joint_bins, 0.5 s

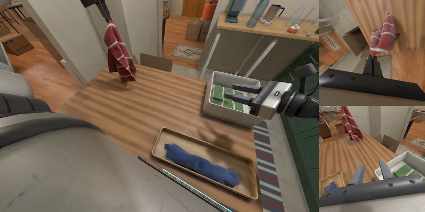R joints 57 58 -66 117 96 -30 -34, 456 -67 1066, 35 84 -41, 93 -33 13, 42. L joints 121 73 -100 86 85 -91 -109, 486 486 1193, 37 15 -92, -81 53 -24, 2. Torso joints 476. Base. Head 29 54. Camera 104 35 1339, 51 28 -81, 48 -88 0

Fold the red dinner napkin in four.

91 120 133 155 17 167 224 98 140 113 145 145 146 99 174 8 128 128 128 128 128 128
